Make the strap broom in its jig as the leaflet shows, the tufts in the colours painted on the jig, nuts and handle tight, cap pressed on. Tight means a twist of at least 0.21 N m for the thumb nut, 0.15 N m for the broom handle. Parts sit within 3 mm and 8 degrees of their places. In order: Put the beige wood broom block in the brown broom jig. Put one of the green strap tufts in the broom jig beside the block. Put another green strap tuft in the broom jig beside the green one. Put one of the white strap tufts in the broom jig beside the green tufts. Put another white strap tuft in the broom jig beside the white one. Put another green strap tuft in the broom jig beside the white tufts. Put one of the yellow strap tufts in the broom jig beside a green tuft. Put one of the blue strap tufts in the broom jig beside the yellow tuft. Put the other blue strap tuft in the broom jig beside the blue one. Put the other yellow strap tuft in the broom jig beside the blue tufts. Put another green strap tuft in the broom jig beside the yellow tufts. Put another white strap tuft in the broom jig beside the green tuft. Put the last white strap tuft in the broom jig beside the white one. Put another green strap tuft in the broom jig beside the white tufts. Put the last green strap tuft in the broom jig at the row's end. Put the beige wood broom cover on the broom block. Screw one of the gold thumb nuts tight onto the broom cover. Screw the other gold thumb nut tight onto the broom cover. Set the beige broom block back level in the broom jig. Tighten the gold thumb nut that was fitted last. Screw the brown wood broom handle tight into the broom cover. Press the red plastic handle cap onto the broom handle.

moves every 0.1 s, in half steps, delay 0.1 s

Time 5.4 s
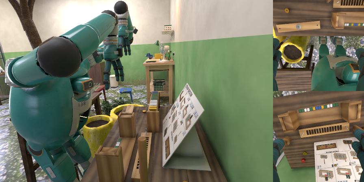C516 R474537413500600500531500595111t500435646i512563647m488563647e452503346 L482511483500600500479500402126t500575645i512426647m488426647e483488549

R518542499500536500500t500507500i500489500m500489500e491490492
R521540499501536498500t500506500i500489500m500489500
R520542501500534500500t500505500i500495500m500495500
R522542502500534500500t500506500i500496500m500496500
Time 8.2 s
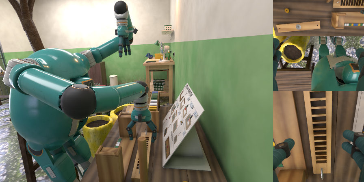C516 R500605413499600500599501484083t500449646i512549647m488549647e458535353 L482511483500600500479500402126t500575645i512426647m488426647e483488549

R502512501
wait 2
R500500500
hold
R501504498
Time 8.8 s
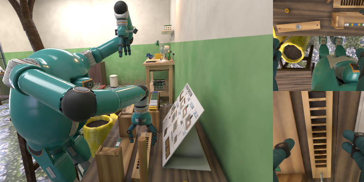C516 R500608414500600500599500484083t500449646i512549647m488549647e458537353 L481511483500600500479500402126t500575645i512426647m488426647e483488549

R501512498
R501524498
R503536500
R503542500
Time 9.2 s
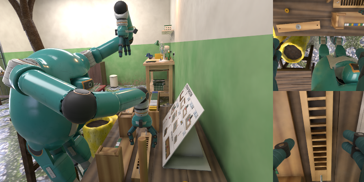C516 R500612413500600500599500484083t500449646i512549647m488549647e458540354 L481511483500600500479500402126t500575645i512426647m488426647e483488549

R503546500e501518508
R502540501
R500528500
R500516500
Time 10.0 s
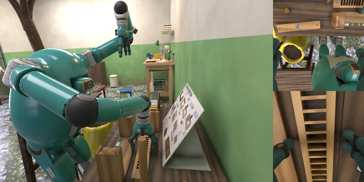C516 R501620413498600501599502484084t500448645i512549647m488549647e458543356 L481511483500600500479500402126t500575645i512426647m488426647e483488549

Rt500509501i500496500m500496500
Rt500508501
Rt500507501i500496500m500496500
Ri500495500m500495500
hold
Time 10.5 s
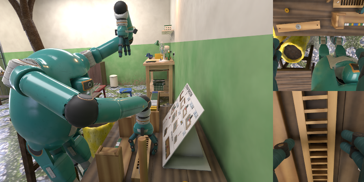C516 R501620413497600501599503485079t500449645i512546647m488546647e458543356 L481511483500600500479500402126t500575645i512426647m488426647e483488549

Rt500501501i500495500m500495500
Ri500495500m500495500
Ri500495500m500495500
Rt500502500i500495500m500495500
Ri500495500m500495500
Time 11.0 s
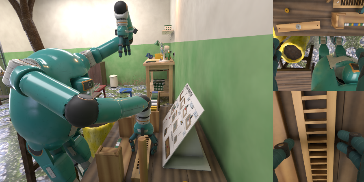C516 R501620413497600501599503485073t500448645i512539647m488539647e458543356 L481511483500600500479500402126t500575645i512426647m488426647e483488549

Ri500495500m500495500
Ri500495500m500495500
Ri500495500m500495500
Rt500507501i500498500m500498500
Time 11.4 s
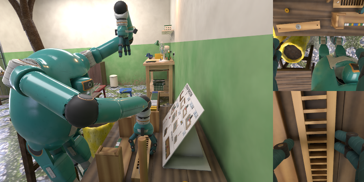C516 R501620413498600501599502485069t500448645i512534647m488534647e458543356 L481511483500600500479500402126t500575645i512426647m488426647e483488549

Rt500516500i500493498m500493498
Rt500526498i500486496m500486496
Rt500534496i500480495m500480495
Rm500485496
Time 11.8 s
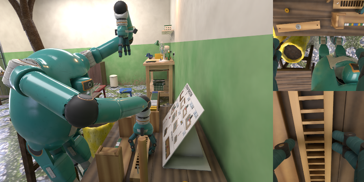C516 R500620414497600501599503485055t500455645i512527645m488527645e458543356 L481511483500600500479500402126t500575645i512426647m488426647e483488549

Rt500531494i500481495m500481495
hold
hold
hold
R501500498
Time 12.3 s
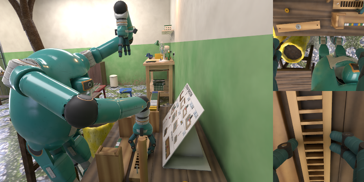C516 R500620414499600501599501484054t500456645i512527645m488527645e458543356 L481511483500600500479500402126t500575645i512426647m488426647e483488549

R501488498
R501466498
R500444500
R500434500t500527493i500481495m500481495
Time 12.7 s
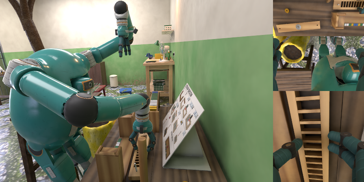C516 R500614413500600500599500484043t500464644i512524645m488524645e458540354 L482511483500600500479500402126t500575645i512426647m488426647e483488549

R503428503
R502428501
R501428498
R498428499e504456495
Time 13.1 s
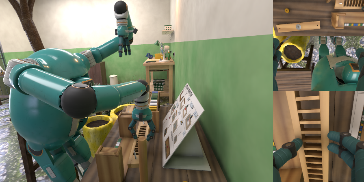C516 R501598413500600500599500484042t500463645i512523646m488523646e458532352 L482511483500600500479500402126t500575645i512426647m488426647e483488549

R494432501
R483438502
R470444502
R457460499
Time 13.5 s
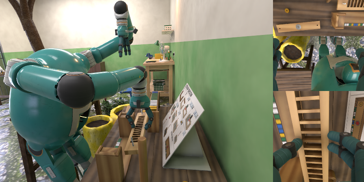C516 R497585414500600500599500484042t500463645i512523646m488523646e458524350 L482511483500600500479500402126t500575645i512426647m488426647e483488549

R444476499
R439490500
R438498501t500518494i500484495m500482494
R440502501t500510497i500488497m500488497
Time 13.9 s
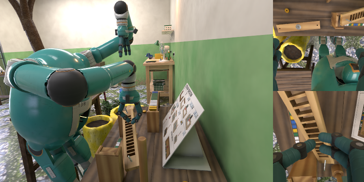C516 R485581414500600500599500484000t500490638i512505640m488505640e454523346 L481511483500600500479500402126t500575645i512426647m488426647e483488549

R443504501t500489508i500509507m500509507
R456512501t500490508i500508507m500508507e490500490
R472520500t500492507i500506506m500506506
R486522499t500500503i500499502m500499502
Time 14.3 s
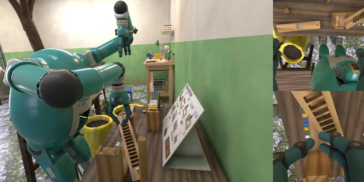C516 R476583414500600500599500484008t500484644i512509646m488509646e452523343 L481511483500600500479500402126t500575645i512426647m488426647e483488549

R494518501t500504500i500495500m500496500
R500510500t500505500i500495500m500495500
R502504501t500506500
Rt500505500i500498500
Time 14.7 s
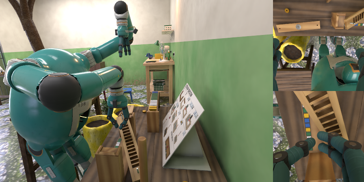C516 R475586414500600500599500484000t500488646i512505647m488505647e452525343 L482511483500600500479500402126t500575645i512426647m488426647e483488549

Rt500505500
R501500498t500499500i500506500m500506500
R504502495504496498500t500489500i500515500m500515500
R507504488511490496500t500480500i500523500m500523500
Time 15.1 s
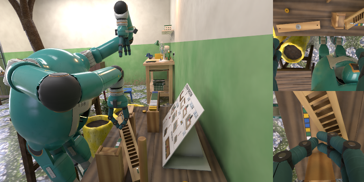C516 R475586414500600501599500485003t500488646i512509647m488509647e451525342 L482511483500600500479500402126t500575645i512426647m488426647e483488549

R512508482518484494500t500474500i500527500m500527500
R517512475522480492500t500472500i500529500m500529500
R517514473525478492500t500472500i500529500m500529500
R518512471525478492500
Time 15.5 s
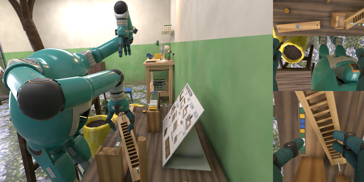C516 R479588409504598517600496499066t500457646i512541647m488541647e441527334 L481511483500600500479500402126t500575645i512426647m488426647e483488549

R518510471523476490500i500512499m500512499
R520510472524476489500
R516512477526478490500
R514514483525480492500
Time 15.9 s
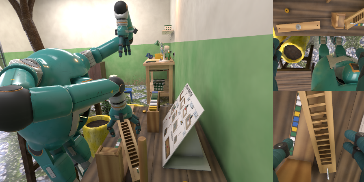C516 R482590404507594533599488513089t500446646i512552647m488552647e433528328 L481511483500600500479500402126t500575645i512426647m488426647e483488549

R512526492515486494500
R509536502
R504534508
R502524507
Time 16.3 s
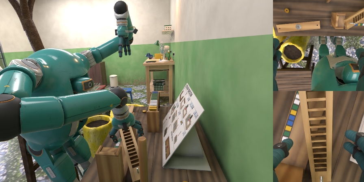C516 R484596404507591542597484519089t500446646i512553646m488553647e428532326 L482511483500600500479500402126t500575645i512426647m488426647e483488549

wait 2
R500500500
hold
R502502501
R502506504
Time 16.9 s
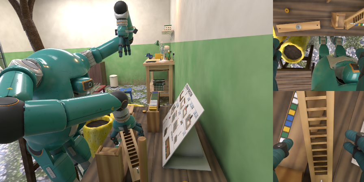C516 R484598404507591542597484519089t500446646i512553646m488553647e429534327 L481511483500600500479500402126t500575645i512426647m488426647e483488549

R502514507
R503524512
R503528515
R502526514
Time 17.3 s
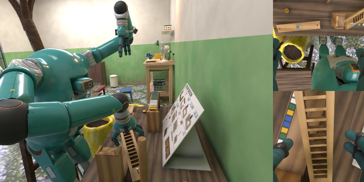C516 R485602406507591542597484519089t500446646i512553646m488553647e431537328 L481511483500600500479500402126t500575645i512426647m488426647e483488549

R501520511e508506506
R501512506
hold
hold
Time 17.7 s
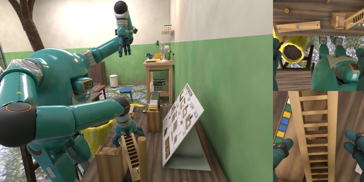C516 R485605408507591542597483519089t500446646i512553646m488553647e432538329 L481511483500600500479500402126t500575645i512426647m488426647e483488549

hold
Rt500505499i500495500m500496500
Rt500506499m500495500
Rt500505500i500495500m500495500
Ri500495500m500495500
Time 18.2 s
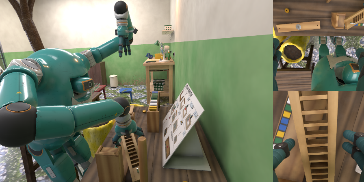C516 R485605408507591542597484519081t500451645i512549646m488549646e432538329 L481511483500600500479500402126t500575645i512426647m488426647e483488549

Ri500495500m500495500
Rt500501500i500495500m500495500
Rt500502500i500495500m500495500
Rt500503500i500495500m500495500
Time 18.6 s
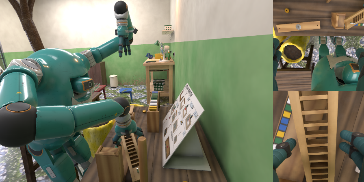C516 R485605408507591542597484519074t500452646i512543646m488543646e432538329 L481511483500600500479500402126t500575645i512426647m488426647e483488549

Rt500504500i500495500m500495500
Ri500495500m500495500
Rt500504500i500495500m500495500
Rt500505500i500495500m500495500
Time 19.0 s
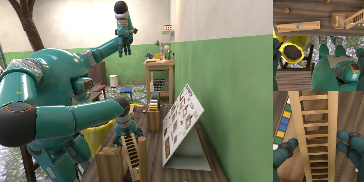C516 R485605408507591542597484519064t500456646i512538646m488538646e432538329 L481511483500600500479500402126t500575645i512426647m488426647e483488549

Rt500505500i500495500m500495500
Rt500505500i500495500m500495500
Rt500505500i500495500m500495500
Rt500512498i500492499m500492499
Rt500524494i500483496m500483496
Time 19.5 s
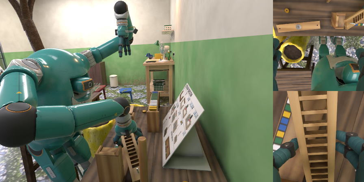C516 R485605408507591542597484519056t500461646i512534647m488534647e432538329 L482511483500600500479500402126t500575645i512426647m488426647e483488549

Rt500534489i500475493m500475493
hold
Rt500534489i500473492m500473492
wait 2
R500490500
R500482500
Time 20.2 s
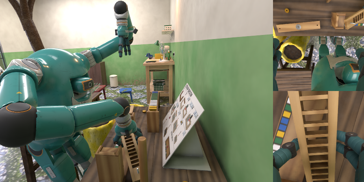C516 R485606408507591542597484519053t500463645i512533646m488534646e432538329 L482511483500600500479500402126t500575645i512426647m488426647e483488549

R502474501497500500500
R500468503493502502500
R502462504486504502500
R501460506481506505500
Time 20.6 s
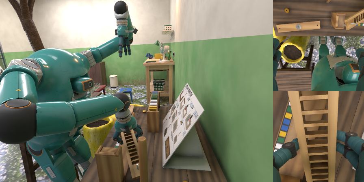C516 R485600408507592538597485519053t500463645i512533646m488534646e434534330 L482511483500600500479500402126t500575645i512426647m488426647e483488549

R499458507478508505500
R498456509478508505500
R497456507478508505500
R498458506477508507500
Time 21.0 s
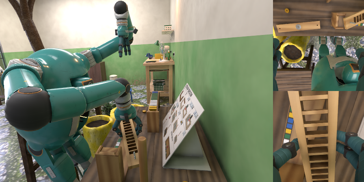C516 R485592409505597525598491516053t500463645i512533646m488534646e440530333 L482511483500600500479500402126t500575645i512426647m488426647e483488549

R498458506477508507500
R497460507478508505500
R494466508481508505500
R488474508483510505500
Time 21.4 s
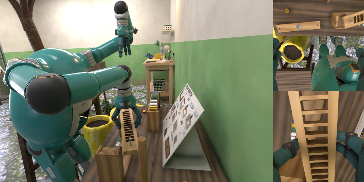C516 R485583410502600508599497510053t500463645i512533646m488534646e448524340 L482511483500600500479500402126t500575645i512426647m488426647e483488549

R480484509490516502500
R474494510496522502500
R471500510499524502500
R471504510500524500500
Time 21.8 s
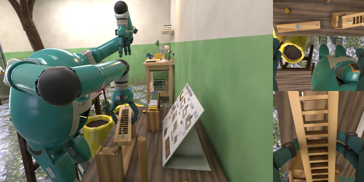C516 R480580412500600500600500497053t500463645i512533646m488534646e452521343 L482511483500600500479500402126t500575645i512426647m488426647e483488549

R475510508500518500500
R481514505502512501500e497502497
R490516502502506501500
R497514500
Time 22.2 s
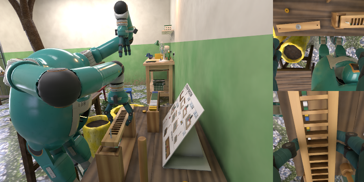C516 R475582414500600500599500485053t500463645i512533646m488534646e452522343 L482511483500600500479500402126t500575645i512426647m488426647e483488549

R500510500
hold
hold
hold
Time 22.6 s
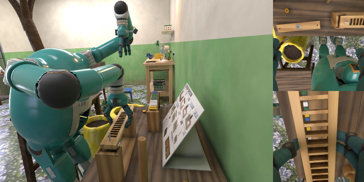C516 R475584414499600500599501484053t500463645i512533646m488534646e452523343 L482511483500600500479500402126t500575645i512426647m488426647e483488549

R499504502500502497500
R496510502
R496512502500502497500
R497510500498502496500
R499510502
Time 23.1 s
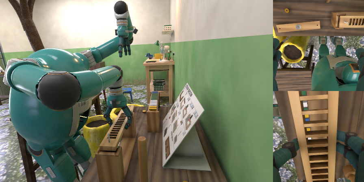C516 R475586414502600500598498483053t500463645i512533646m488534646e451524343 L482511483500600500479500402126t500575645i512426647m488426647e483488549

R500510500
R501510498
R501510498
R500506500
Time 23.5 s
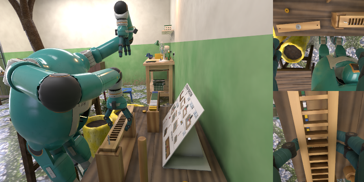C516 R475589414502600499598497483053t500463645i512533646m488534646e451526343 L482511483500600500479500402126t500575645i512426647m488426647e483488549

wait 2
R500502500t500517496i500486497m500486497
Rt500499500i500499500m500499500
R500502500500500500500t500499500i500501500m500501500
Rt500498500i500503500m500503500
Rt500497500i500504500m500504500
Rt500493500i500509500m500509500
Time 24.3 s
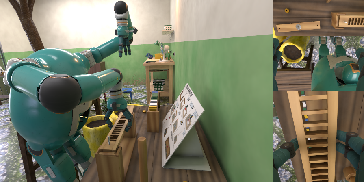C516 R475589414502600499598498483059t500460645i512536646m488536646e452526343 L482511483500600500479500402126t500575645i512426647m488426647e483488549

Rt500487500i500514500m500514500
Rt500491500
Rm500507500
hold
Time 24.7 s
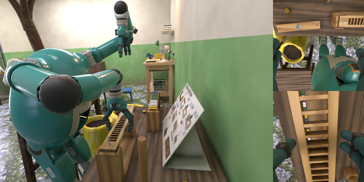C516 R475589414502600499598498483082t500449645i512548647m488549647e451526343 L481511483500600500479500402126t500575645i512426647m488426647e483488549

Ri500501500
hold
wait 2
R500492500 L506506502500506500500t500496500i500504500m500504500
R500480500 L512514507500514500500t500488500i500512500m500512500e496504512
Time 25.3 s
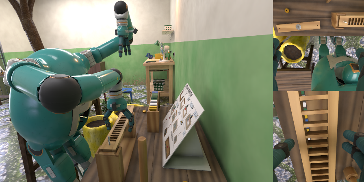C516 R475589414502600499598498483083t500449645i512550647m488550647e452526343 L482511483500600500478500402126t500574646i512427647m488427647e483488549

R500462500500500503500e501476498 L521526512500522500500t500488500i500512500m500512500e490504522
R498446499 L529534515500530500500t500490500i500511500m500511500e487508526
R499430494502498501500 L532534518500534500500t500493500i500511500m500511500e486506527
R494438488 L533542519500534500500t500494500i500511500m500511500e486510527
